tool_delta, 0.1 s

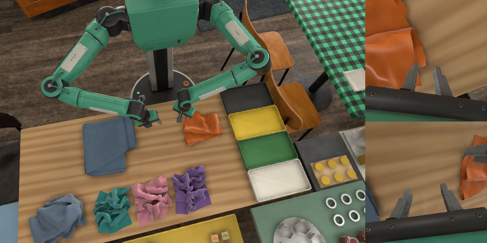R -109 1198 520, 33 94 8, 91 -34 22, 56. L 46 1252 591, 0 100 0, -89 0 45, 30. Base. Camera 1293, 3 91 41, 100 -3 0

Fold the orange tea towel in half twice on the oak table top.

R500500500 L500500501500500500496 B500500500
